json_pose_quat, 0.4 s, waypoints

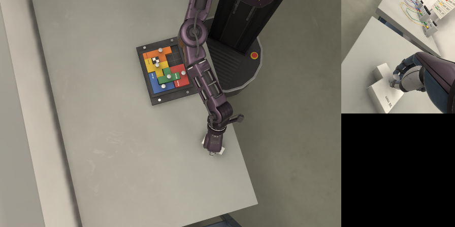R 616 151 54, 0 0 -100, 92 39 0, 9, tips 13 31 105, 18 55 105, 3 51 103, -7 27 57, -16 28 52. Base. Camera 745 32 1130, -14 -8 -99, -48 88 0
{"arm": {"position": [0.616, 0.151, 0.054], "rotation": [0.000, 0.553, 0.833, 0.000], "gripper": 0.009, "thumb": [0.013, 0.031, 0.105], "index": [0.018, 0.055, 0.105], "middle": [0.003, 0.051, 0.103], "ring": [-0.007, 0.027, 0.057], "little": [-0.016, 0.028, 0.052]}, "base": [0.000, 0.000, 0.000]}

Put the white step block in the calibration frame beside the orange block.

{"arm": {"position": [0.599, 0.130, 0.111], "rotation": [-0.003, 0.479, 0.878, -0.005], "gripper": 0.000, "thumb": [0.015, 0.052, 0.097], "index": [0.017, 0.045, 0.101], "middle": [0.004, 0.043, 0.099]}, "base": [0.000, -0.001, 0.001]}
